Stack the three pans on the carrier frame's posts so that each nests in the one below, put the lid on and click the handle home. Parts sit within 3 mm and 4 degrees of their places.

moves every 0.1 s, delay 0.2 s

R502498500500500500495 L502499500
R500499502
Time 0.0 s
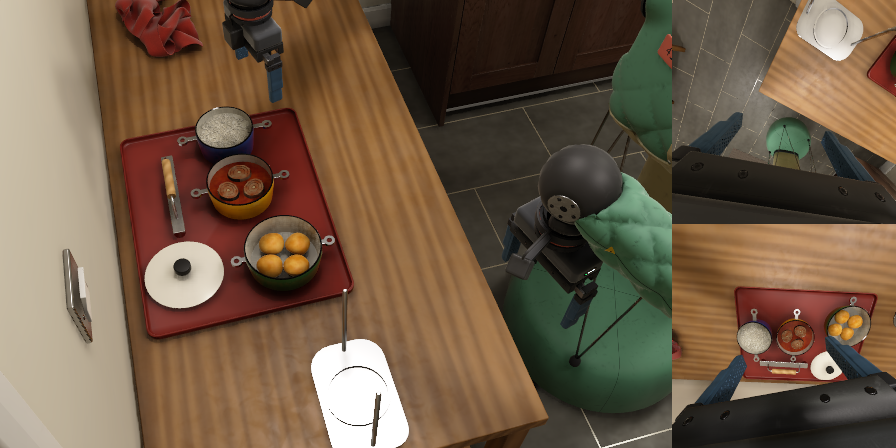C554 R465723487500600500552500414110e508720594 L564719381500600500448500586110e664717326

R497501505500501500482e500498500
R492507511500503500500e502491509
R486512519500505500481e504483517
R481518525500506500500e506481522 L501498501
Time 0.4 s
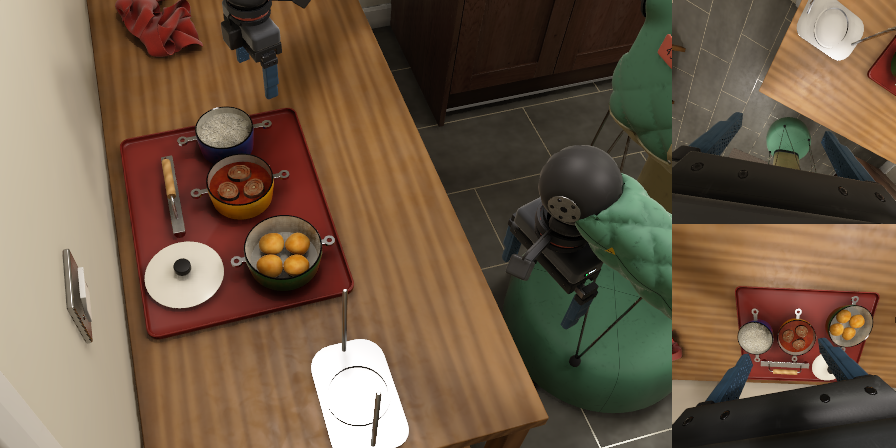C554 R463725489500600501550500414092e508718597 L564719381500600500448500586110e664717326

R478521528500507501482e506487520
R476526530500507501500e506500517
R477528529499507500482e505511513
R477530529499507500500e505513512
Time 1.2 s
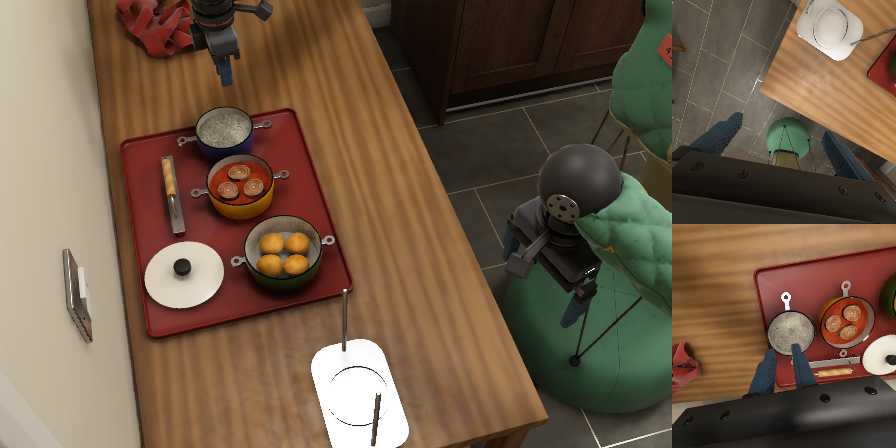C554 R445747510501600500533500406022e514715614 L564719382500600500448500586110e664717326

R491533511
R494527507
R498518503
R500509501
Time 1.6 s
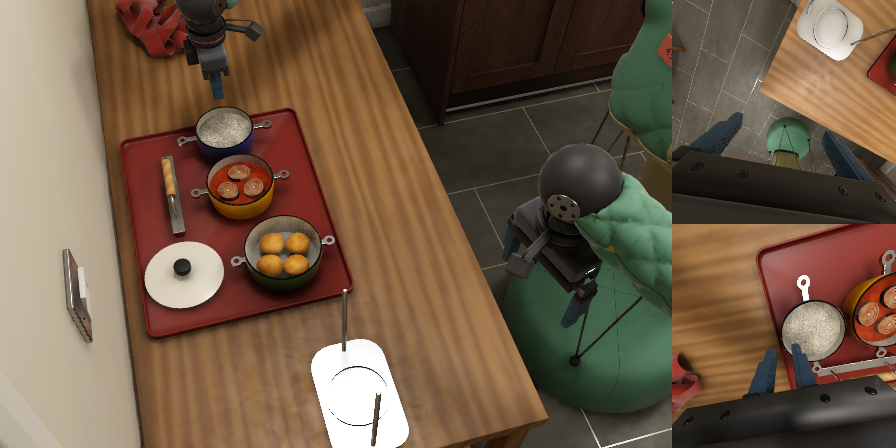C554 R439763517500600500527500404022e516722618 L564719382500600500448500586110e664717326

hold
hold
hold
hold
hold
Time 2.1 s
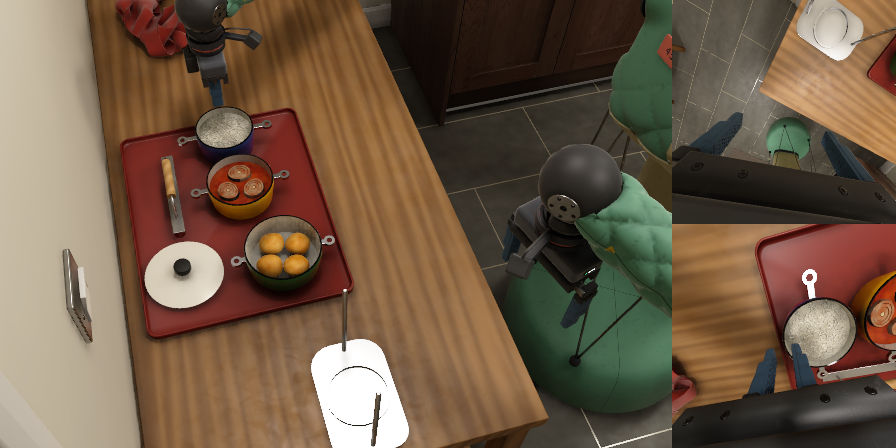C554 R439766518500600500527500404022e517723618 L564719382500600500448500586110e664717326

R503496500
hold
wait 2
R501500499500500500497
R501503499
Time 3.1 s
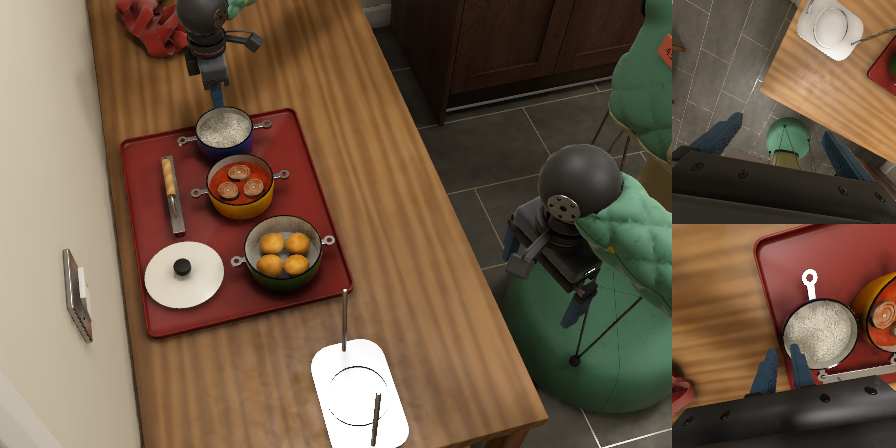C554 R439769517500600500527500404016e517724618 L564719382500600500448500586110e664717326

R500513500
R501511500
R502508499
R502504499
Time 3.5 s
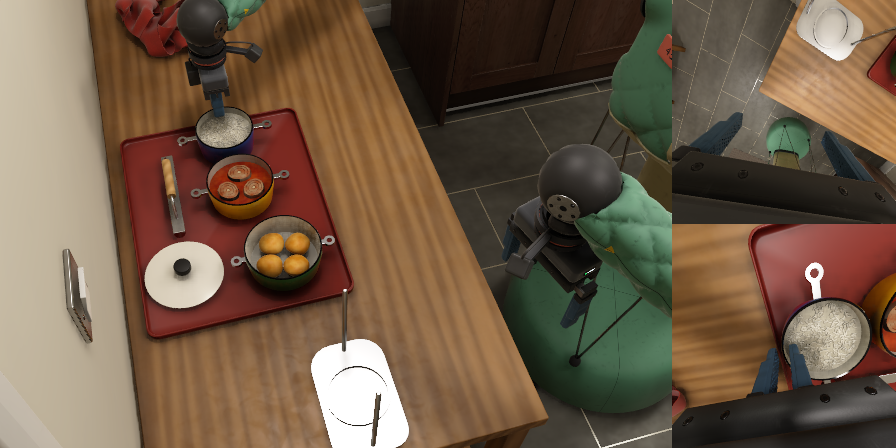C554 R439775517501600500527500404016e517726618 L564719382500600500448500586110e664717326

R502504499
hold
hold
R502504500501500500484
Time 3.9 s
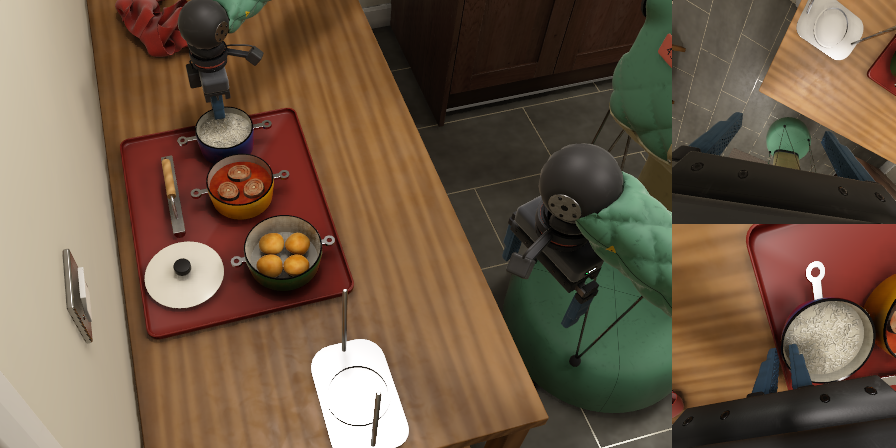C554 R439775517500600500527500404016e517726618 L564719382500600500448500586110e664717326

hold
hold
hold
hold
hold
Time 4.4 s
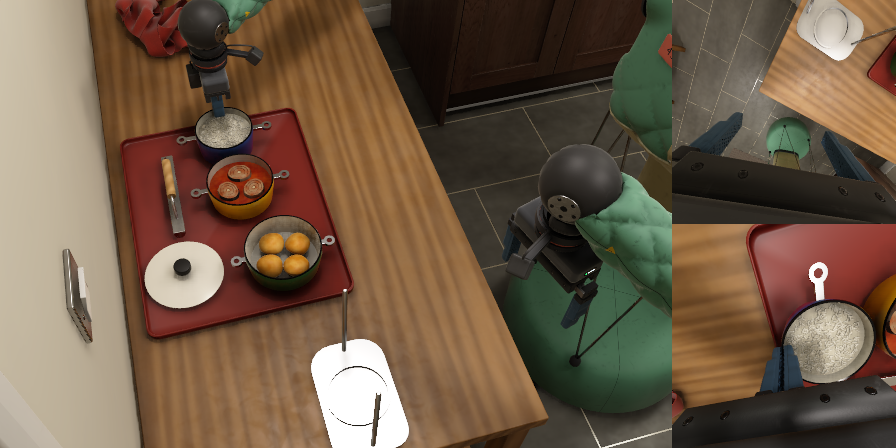C554 R439775517500600500527500404003e517726618 L564719381500600500448500586110e664717326

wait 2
R501503500
R501501501
R501498501
R501495501
R501491501
R502487500
R502486499
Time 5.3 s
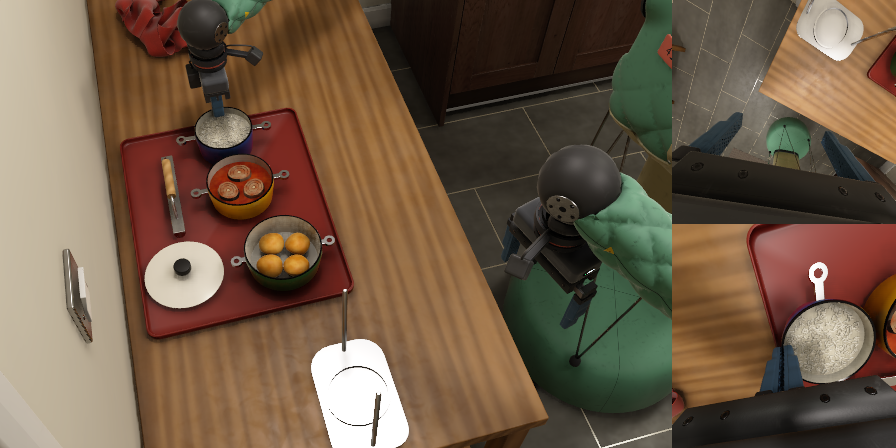C554 R439775518500600501527501404003e517726618 L564719382500600500448500586110e664717326

R502486499
R502488499
R502490499499500500500
R501494500
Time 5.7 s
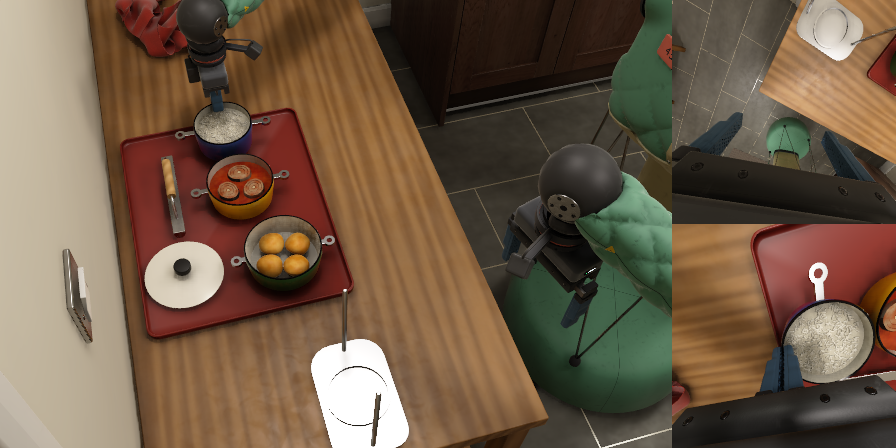C554 R439770518500600501527501404003e517724618 L564719382500600500448500586110e664717326

hold
hold
hold
hold
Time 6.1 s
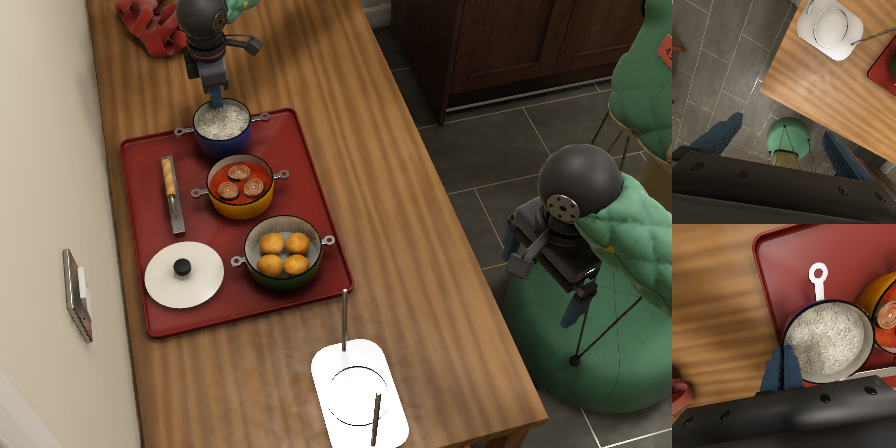C554 R439769518500600501527500404003e517724618 L564719382500600500448500586110e664717326

R501495500
R501493501
R501489500
R502486498
R502481497
R503476497
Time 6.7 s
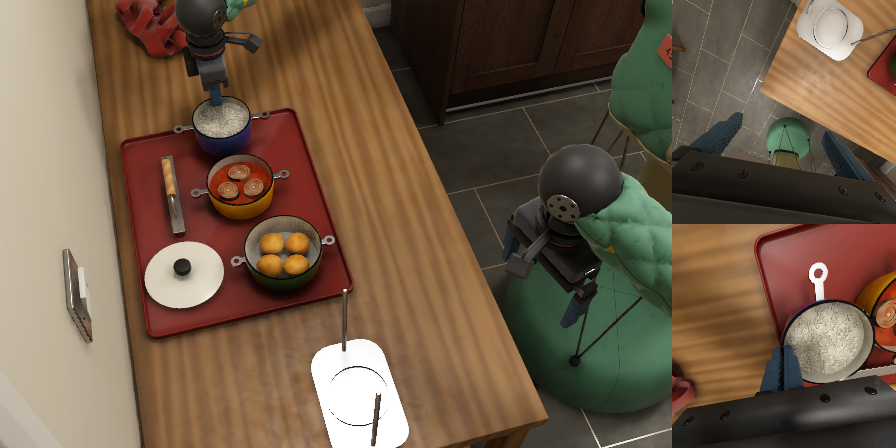C554 R439767518500600501527500404003e516723618 L564719382500600500448500586110e664717326

R503471497
R504468494499501500500
R506464491499502500500e493488486
R509463487499504500500
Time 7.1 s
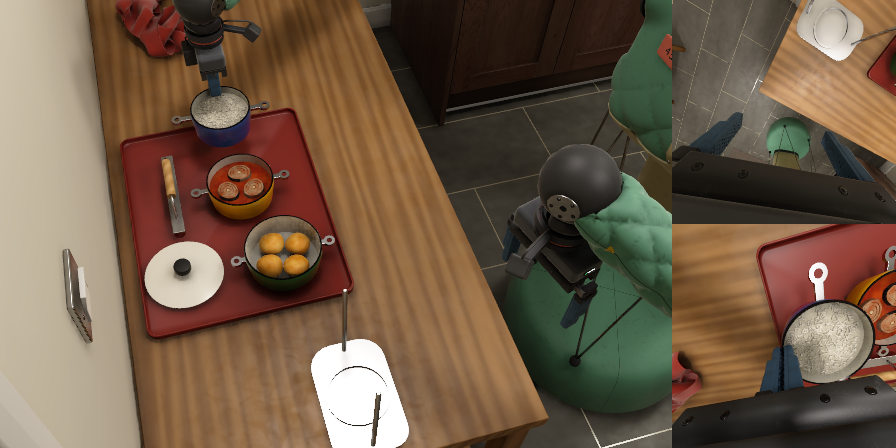C554 R439757517500600501527500404003e516720617 L564719382500600500448500586110e664717326

R512460481500509500500
R516459476500513500500
R519461471499516500500
R521464468499516500500
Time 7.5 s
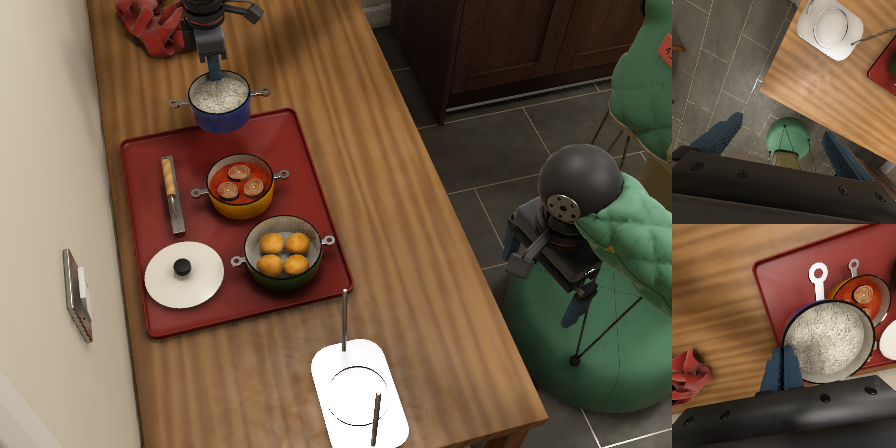C554 R443743510500600500517500401003e513714612 L564719382500600500448500586110e664717326

R522469464499516500500e490480470 Le495502502
R523473460499516500500e490478469
R524477458499517500500e491477468
R526481456499517500500e491479465
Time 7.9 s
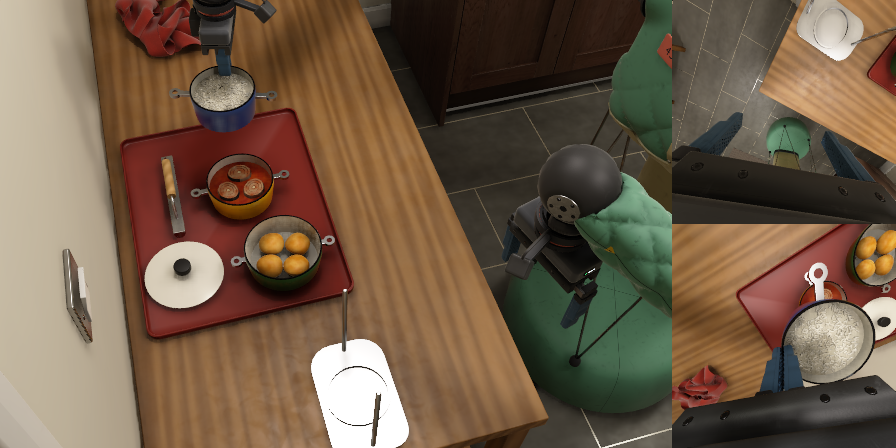C554 R451729496500600500494500400003e510706603 L564719382500600500448500586110e664717326

R527482456499517500500e491483463
R528486457499516500500e491491461
R527488457499516500500e492492460
R526488456499516500500e495481462
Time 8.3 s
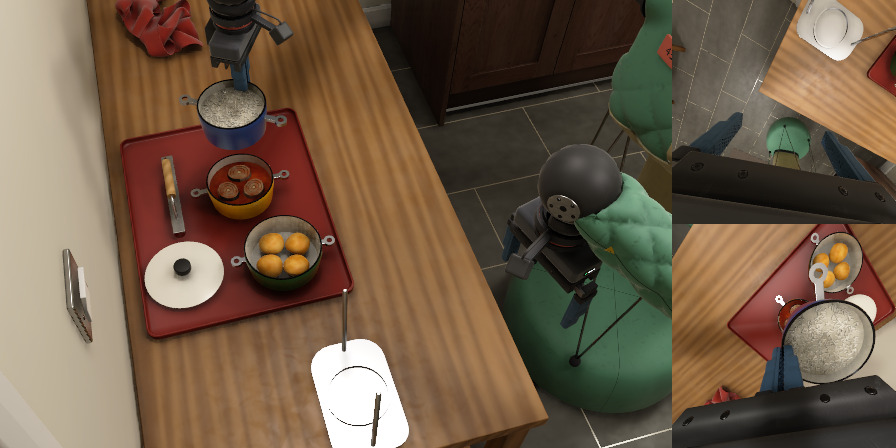C554 R460723480500600500472500404003e508700594 L564719381500600500448500586110e664717326

R527488456499517500500e496479461
R528488457499517500500e496486459
R527490456499516500500
R525491454499516501500
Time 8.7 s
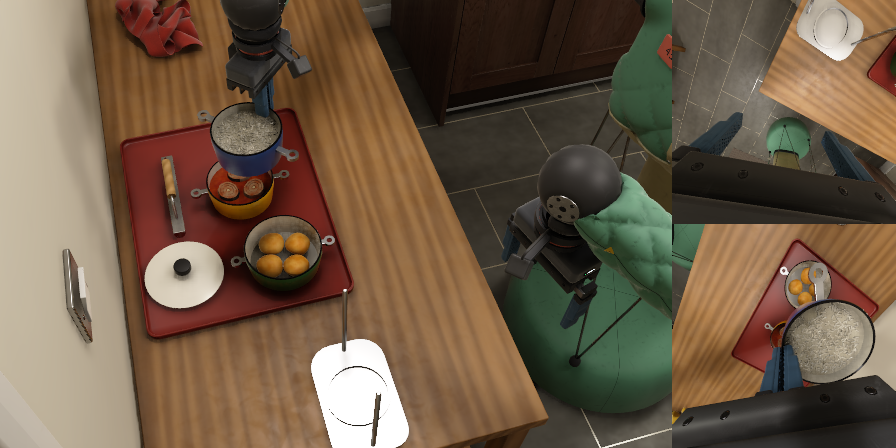C554 R471719460500600500447500415003e505691577 L564719381500600500448500586110e664717326

R524492456499516501500
R526492457499516500500
R528492456499517500500
R528493456499517501500
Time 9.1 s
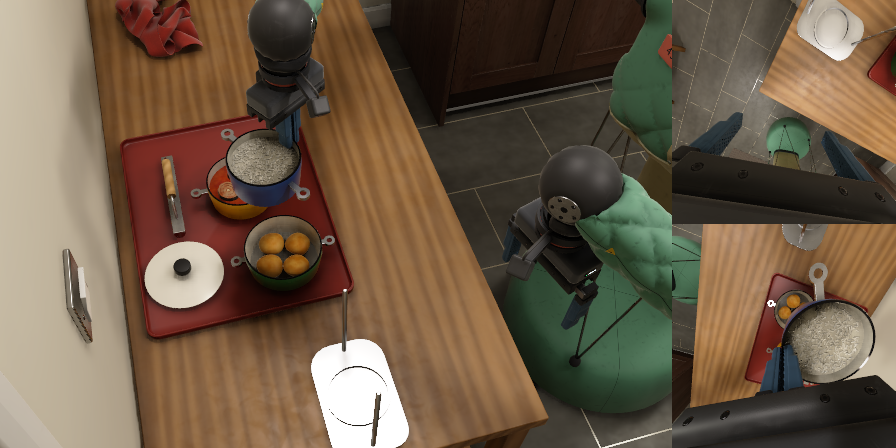C554 R482716441500600500428500430003e505688560 L564719381500600500448500586110e664717326

R528494456499516501500e505493451
R526496458499516501500e506495453
R527497458499516500500e508496453
R529499458499516500500
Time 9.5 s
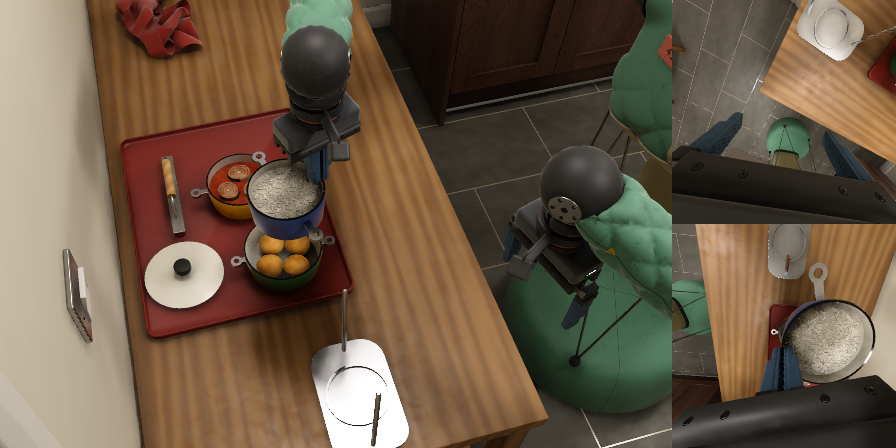C554 R493714421500600500413500450003e507685543 L564719381500600500448500586110e664717326

R529502457499513501500
R528504458499508501500
R528507459
R525509462499501501500
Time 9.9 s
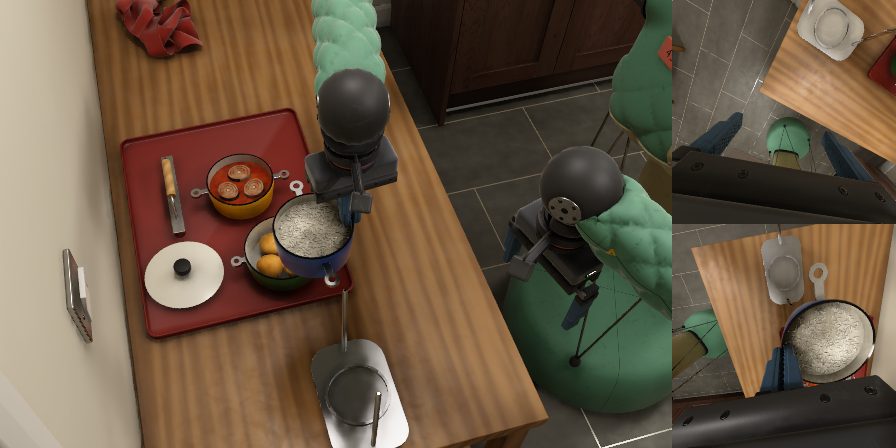C554 R505715403500600500405500469003e511683525 L564719381500600500448500586110e664717326

R522512465
R517514470
R512516477
R509517483
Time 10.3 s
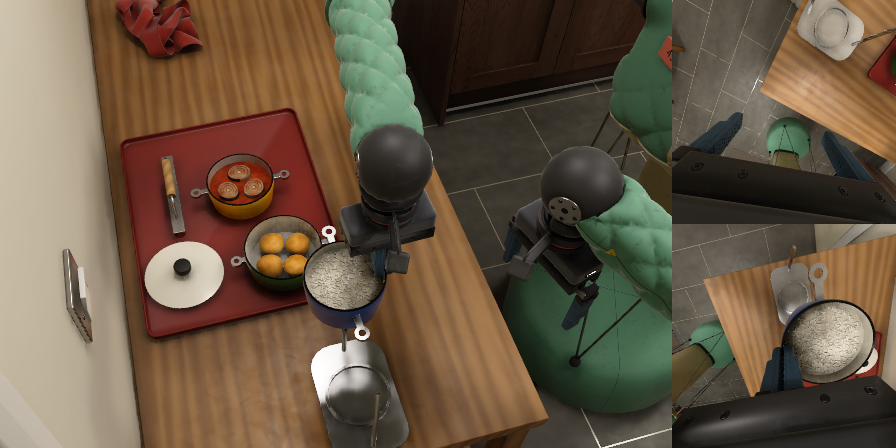C554 R514720388500600500404499471003e514684513 L564719381500600500448500586110e664717326

R507517489
R506516493
R504515497
R503513499
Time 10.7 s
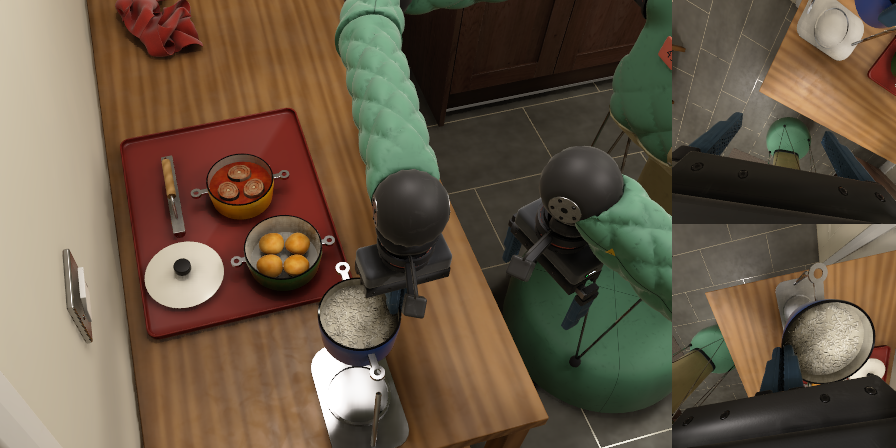C554 R518729379500600499404499471003e517689505 L564719381500600500448500586110e663717326

R501508500
R501503500500500501500
hold
R501498502
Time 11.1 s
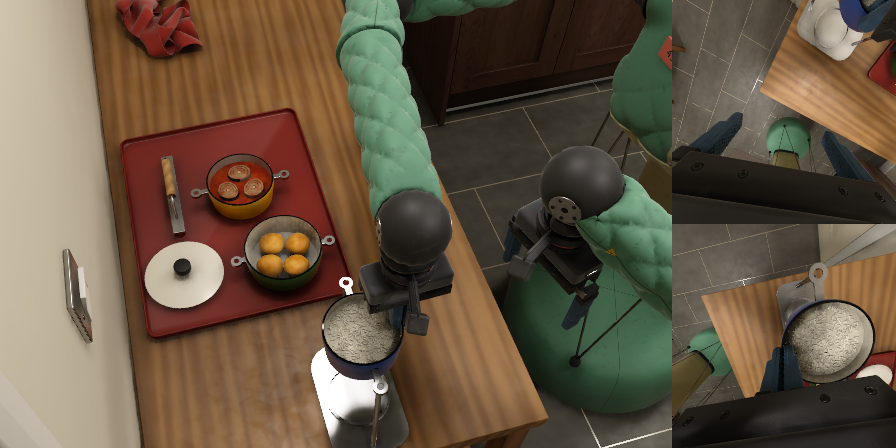C554 R519734378500600499404499471003e516692504 L564719381500600500448500586110e664717326

hold
R500497502
hold
hold
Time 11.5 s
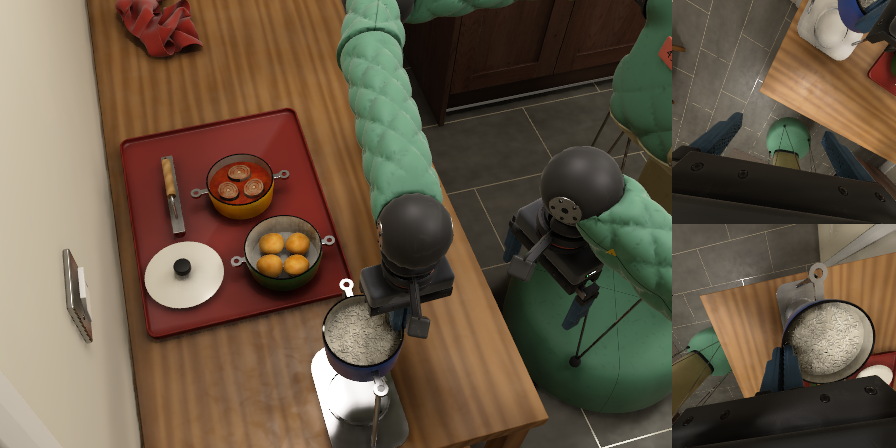C554 R519735378499600500404499471003e516692504 L564719381500600500448500586110e664717326

R500497502
R500497503
hold
hold
hold
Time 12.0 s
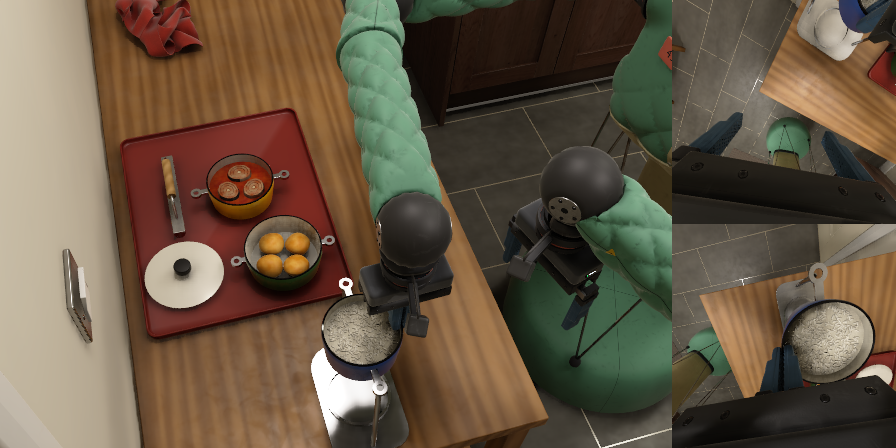C554 R519735378499600500404499471003e516692505 L564719381500600500448500586110e664717326

R500498501
R500500501
R500501501
hold
R501499502
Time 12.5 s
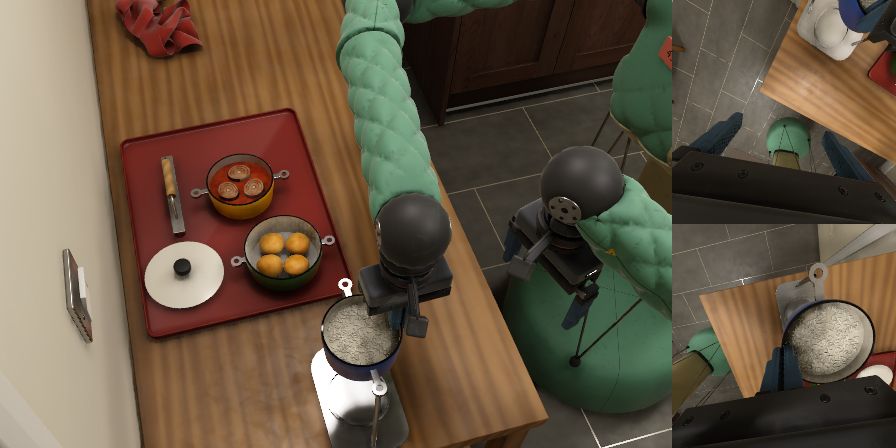C554 R519736378499600500404499471003e516692504 L564719381500600500448500586110e664717326

R501500502
R500501501
R500501501
R500501501
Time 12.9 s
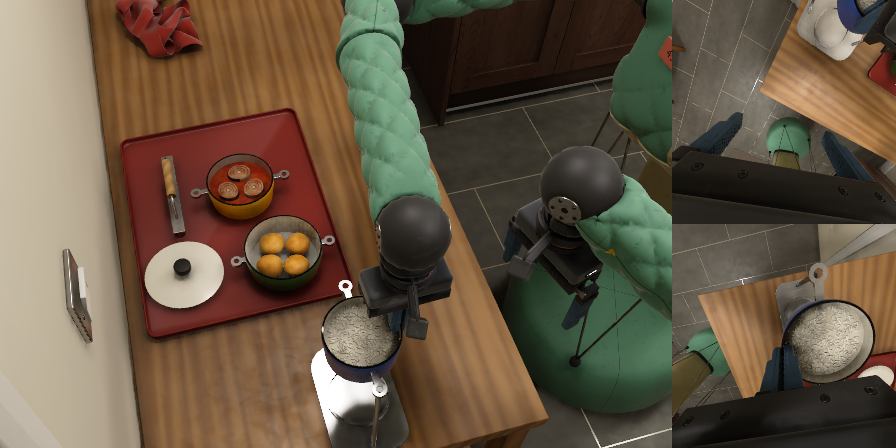C554 R519737378499600500404499471003e516693504 L564719381500600500448500586110e664717326

hold
R500499501
R501500501
R501501501
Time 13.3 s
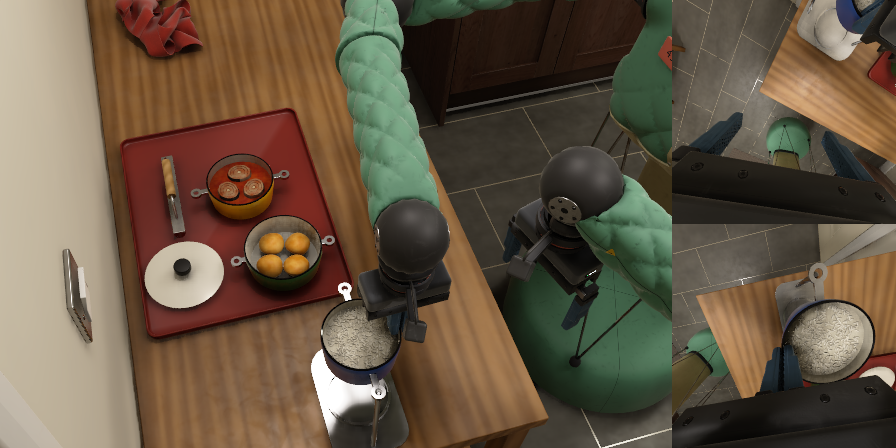C554 R518738378499600500404499471003e516693504 L564719381500600500448500586110e664717326

R501501502
R500500502
R501500501
R501500501
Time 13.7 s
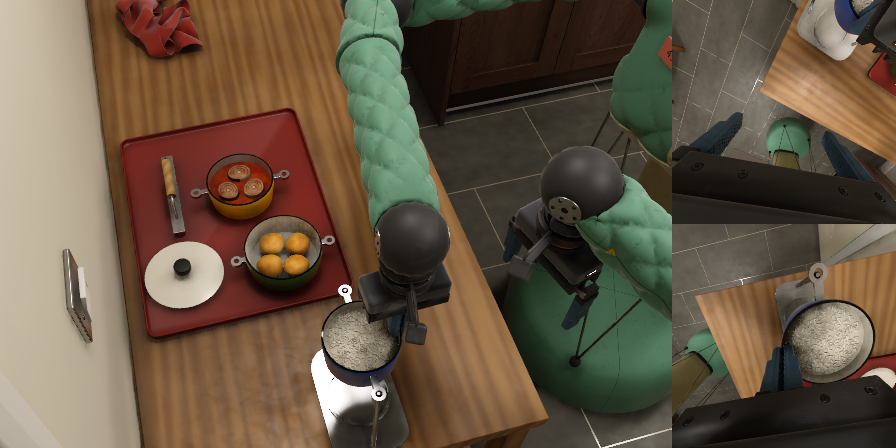C554 R519739378499600500404499471003e516694504 L564719381500600500448500586110e664717326

R501501501
R500497502
hold
hold
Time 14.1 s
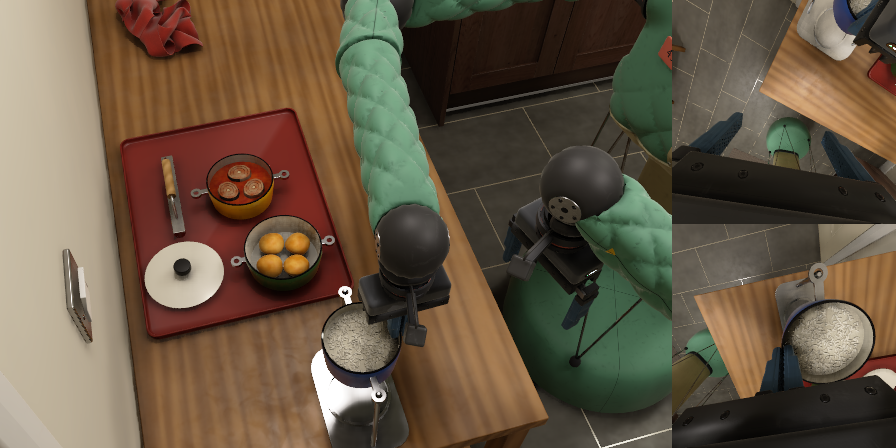C554 R519740378499600500404499471003e516694504 L564719381500600500448500586110e664717326

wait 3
R500498501
R500500501
R500502501
R500503501
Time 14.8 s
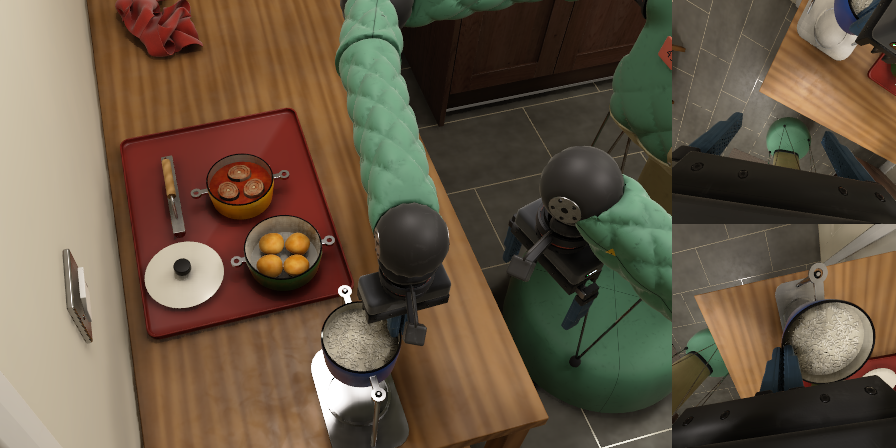C554 R518740378499600500404499471003e516694504 L564719381500600500448500586110e664717326

R500503501
R500503501
R500503501
R501503502
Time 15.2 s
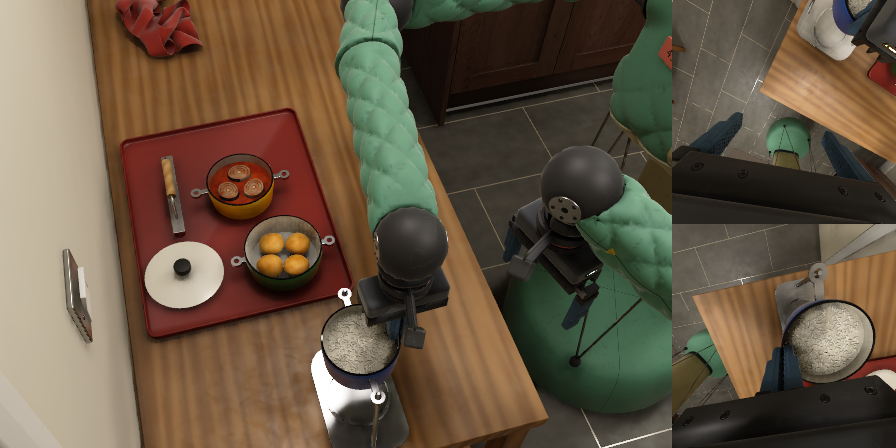C554 R518742378499600500404499471003e516696504 L564719381500600500448500586110e664717326

R501504502
R500503502
R500502501
R500502501
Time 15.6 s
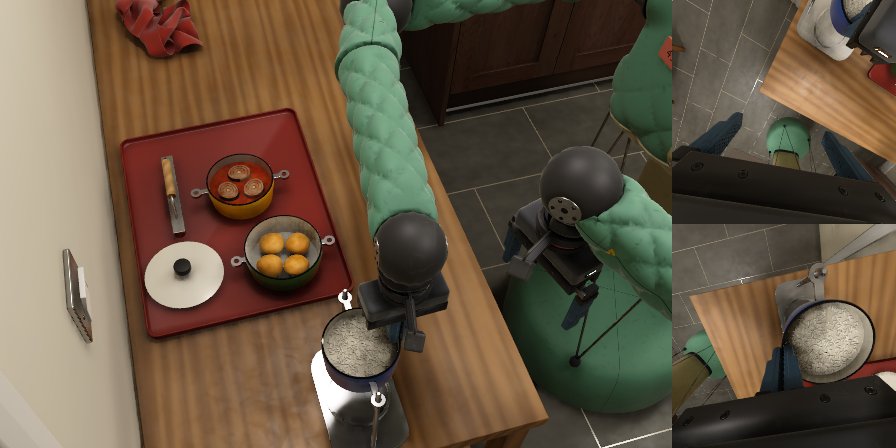C554 R519745378499600500404499471003e516697505 L564719381500600500448500586110e664717326

R501503501
R500503501
R500504501
R501504501
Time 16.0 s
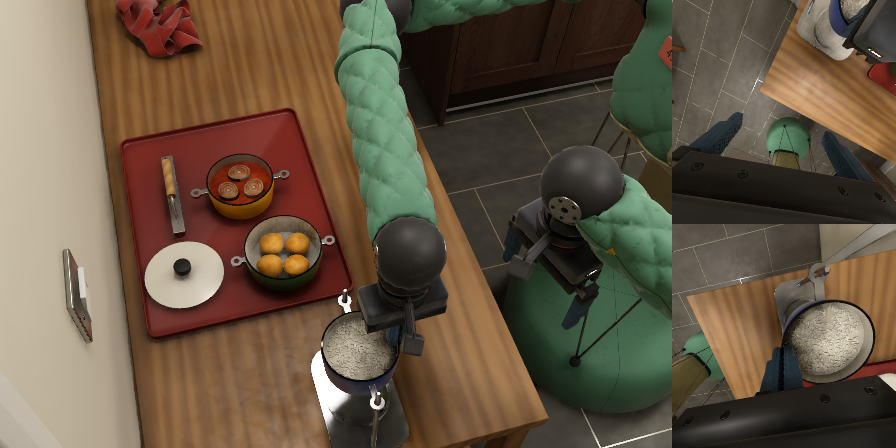C554 R519747377499600500404499471003e516698504 L564719381500600500448500586110e664717326

R501504501
R501503501
R501503501
R501504501
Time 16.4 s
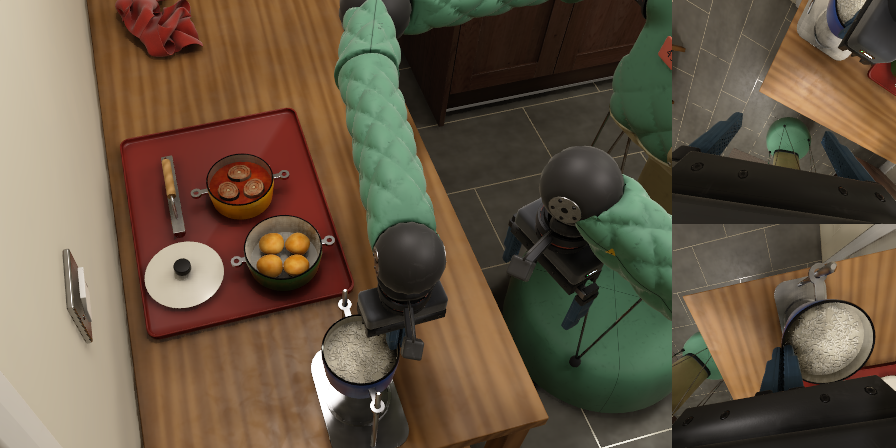C554 R519750377499600500404499471003e515699504 L564719381500600500448500586110e664717326

R501504502
R501503502
R501502502
R501502502
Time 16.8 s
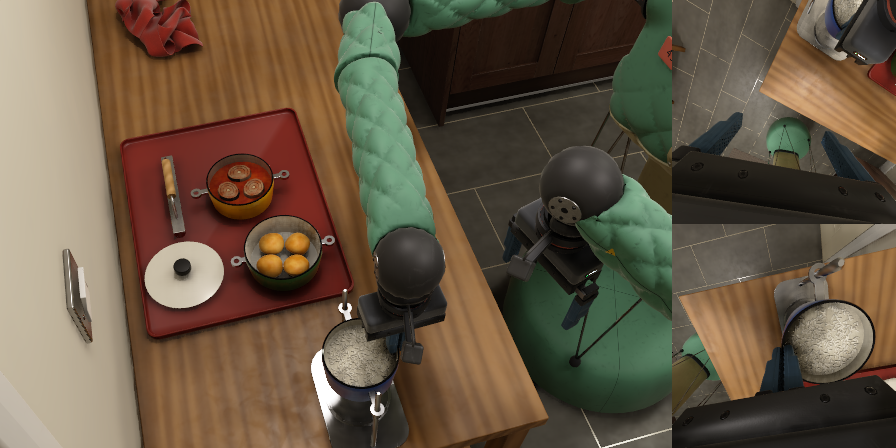C554 R519752378499600500404499471003e515701505 L564719381500600500448500586110e664717326

R501503502
R500503502
R500504501
R499504501
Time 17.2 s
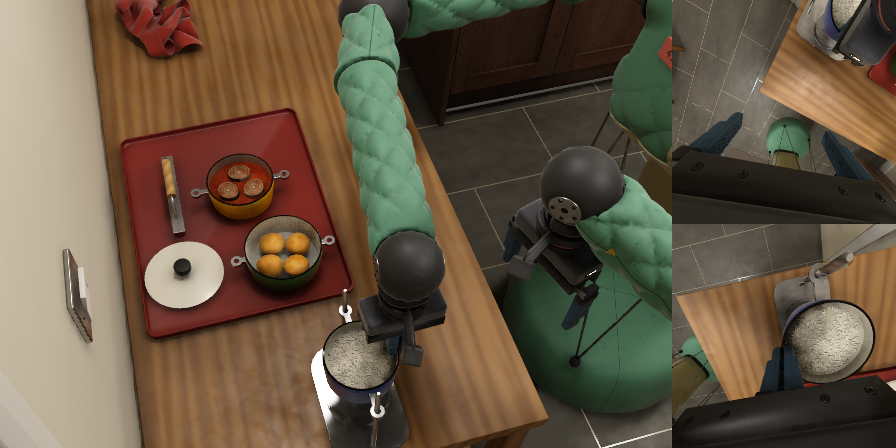C554 R519755378499600500404499471003e515702505 L564719381500600500448500586110e664717326

R499504501
R499503502
R500503502
R501504502
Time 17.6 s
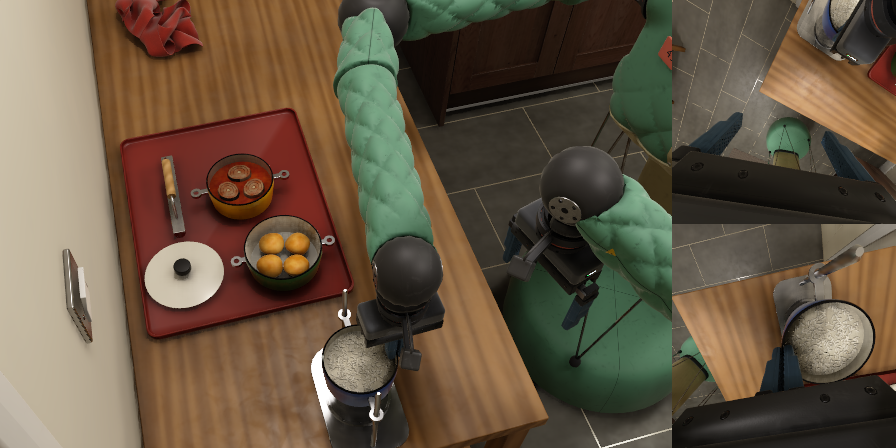C554 R518757378499600500404499471003e515703505 L564719381500600500448500586110e664717326

R501504502
R500503502
R500502501
R501503501
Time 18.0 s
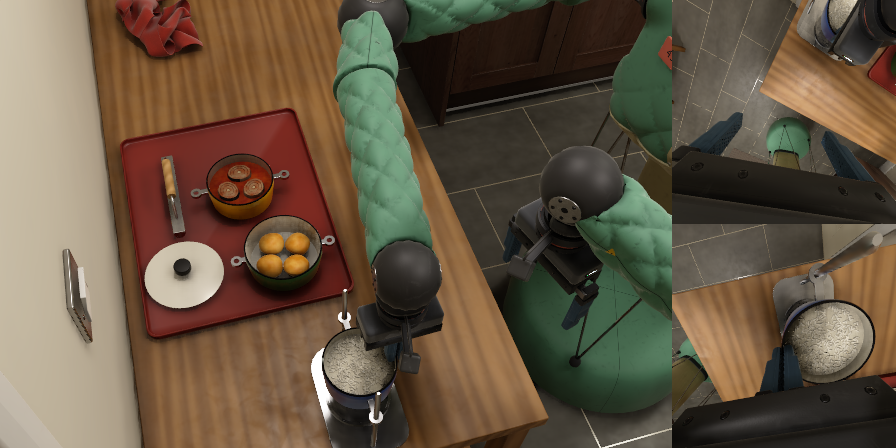C554 R518760378499600500404499471003e515705505 L564719381500600500448500586110e664717326

R501503501
R501503502
R501502502
R501503502
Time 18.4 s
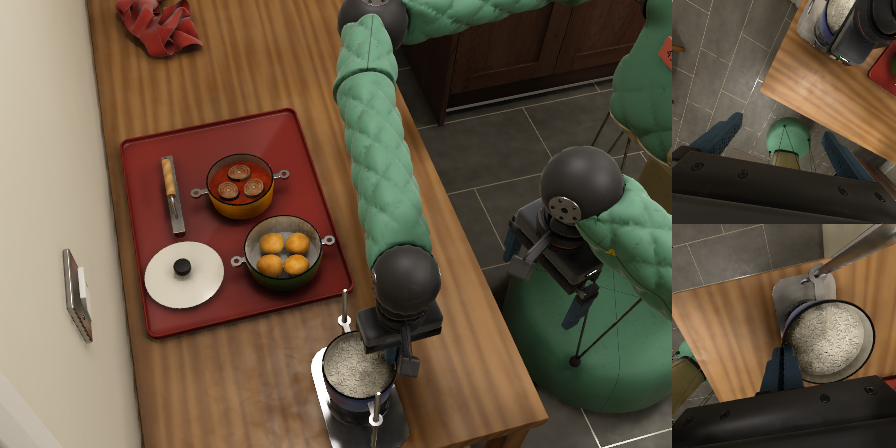C554 R519762378499600500404499471003e515706505 L564719381500600500448500586110e664717326

R500503501
R500504501
R500503502
R500503502
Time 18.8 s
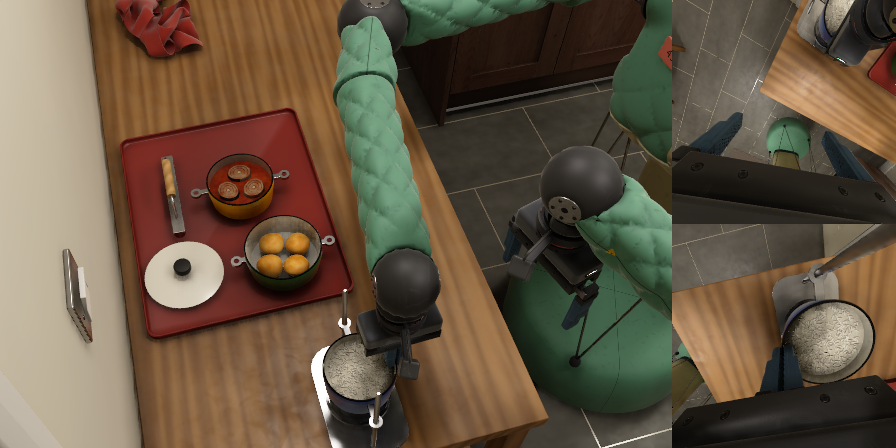C554 R519765378499600500404499471003e515707505 L564719381500600500448500586110e664717326

R500503502
R500503501
R500503501
R501503501
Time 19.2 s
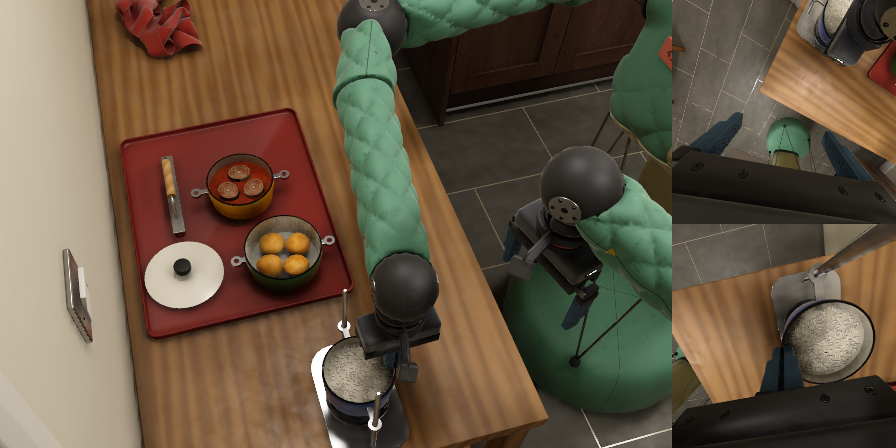C554 R518767378499600500404499471003e515709505 L564719381500600500448500586110e664717326

R501503501
R501503501
R500503501
R500503501
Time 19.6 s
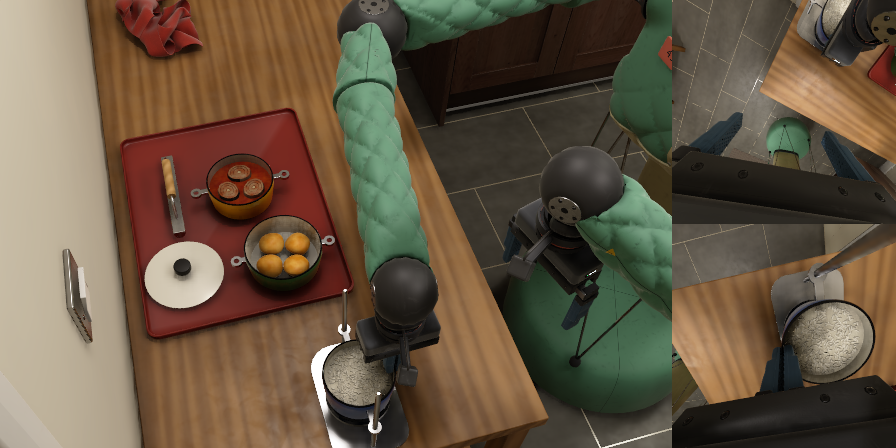C554 R519770378499600500404499471003e515710505 L564719381500600500448500586110e664717326

R500502501
R501502502
R501502502
R501502501
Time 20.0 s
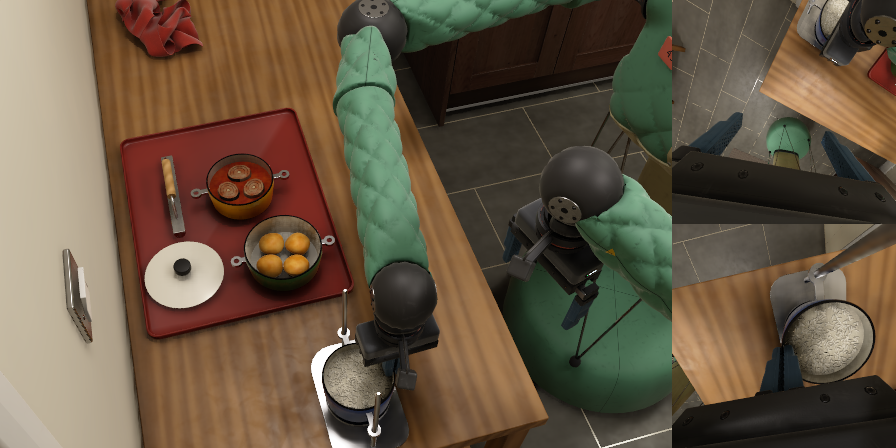C554 R518772378499600500404499471003e515711505 L564719381500600500448500586110e664717326

R500500501
R500500501
R500500502
R500500502
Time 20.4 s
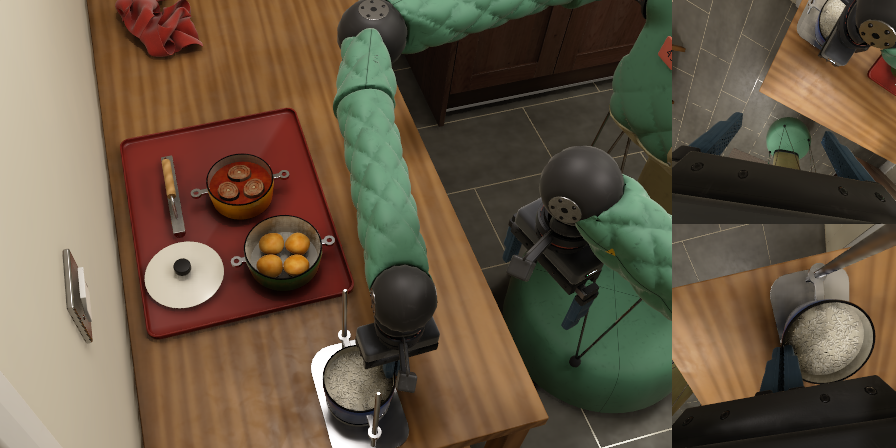C554 R518773378499600500404499471003e515712505 L564719381500600500448500586110e664717326

R500500502
R501500501
R501500501
R500500501
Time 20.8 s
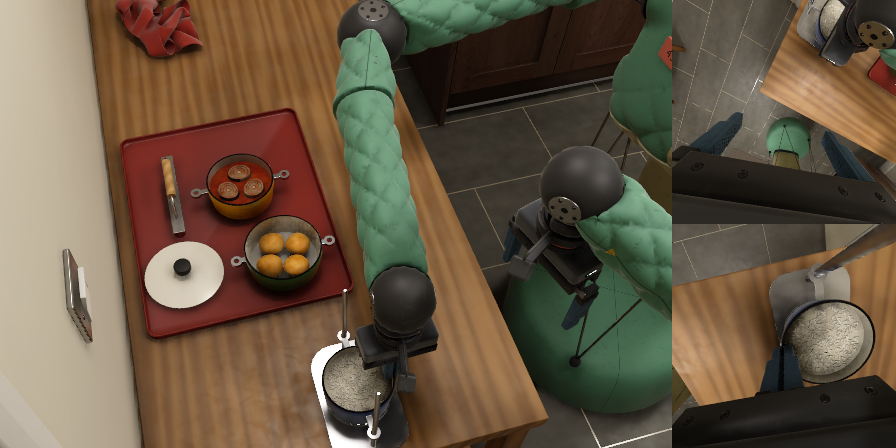C554 R518775378499600500404499471003e515712505 L564719381500600500448500586110e664717326

R500501502
R500498502
hold
hold
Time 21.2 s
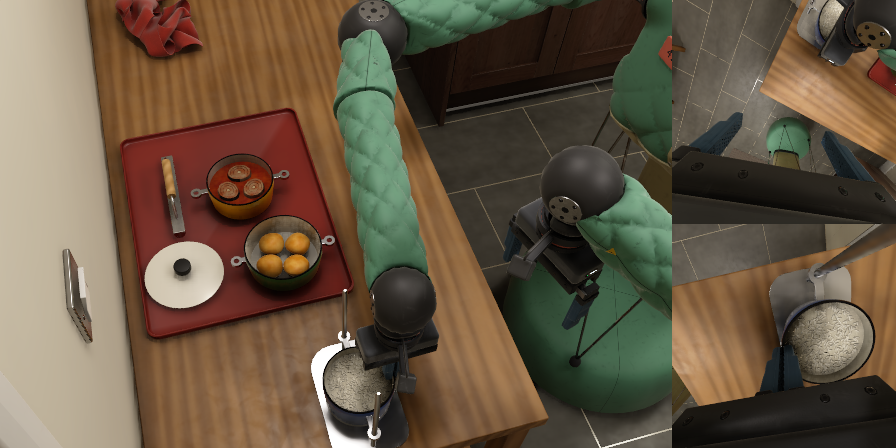C554 R519775378499600499404499471003e515712505 L565719381500600500448500586110e664717326

hold
L501498502
hold
R500499501500500500515
R500499501500500500512
